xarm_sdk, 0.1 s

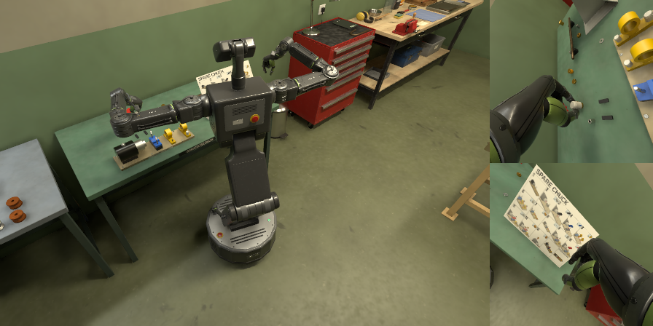R 400 -319 1146, 0 -1 -100, 87 50 0, 14, tips 15 27 125, 15 67 125, 7 44 74, -10 40 66, -21 39 60. L 412 508 1025, 26 23 -94, -66 75 0, 4, tips 15 -32 124, 16 -58 125, 7 -45 64, -10 -42 57, -22 -41 51. Base. Camera -1089 359 1980, 67 -23 -71, -33 -94 0
right.set_servo_cartesian([399.6, -318.8, 1146.5, -179.8, 0.4, 119.7])
right.set_gripper_position(121)
right.move_thumb(15.3, 26.7, 124.7)
right.move_index(15.3, 66.9, 125.4)
right.move_middle(6.6, 43.7, 74.2)
right.move_ring(-9.8, 40.2, 65.8)
right.move_little(-21.5, 39.1, 59.6)
left.set_servo_cartesian([411.9, 508.1, 1024.9, -179.9, 20.2, -138.6])
left.set_gripper_position(39)
left.move_thumb(15.3, -32.1, 123.7)
left.move_index(15.9, -57.7, 125.0)
left.move_middle(6.6, -45.2, 63.7)
left.move_ring(-10.0, -42.3, 56.8)
left.move_little(-21.8, -41.4, 51.4)
base.move(0.0, 0.0, 0.0)

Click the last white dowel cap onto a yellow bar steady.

right.set_servo_cartesian([400.1, -318.6, 1146.3, -179.7, 0.4, 119.7])
right.set_gripper_position(122)
right.move_thumb(15.0, 26.2, 124.7)
right.move_index(15.4, 67.4, 124.7)
right.move_middle(6.6, 43.7, 74.3)
right.move_ring(-9.8, 40.3, 65.7)
right.move_little(-21.2, 39.1, 60.2)
left.set_servo_cartesian([387.3, 479.9, 1024.7, -179.5, 19.8, -144.5])
left.set_gripper_position(0)
left.move_thumb(16.3, -45.0, 119.6)
left.move_index(17.9, -44.9, 120.1)
left.move_middle(6.5, -45.3, 63.6)
left.move_ring(-10.1, -42.5, 56.6)
left.move_little(-21.5, -42.1, 51.2)
base.move(0.1, -0.1, 0.0)
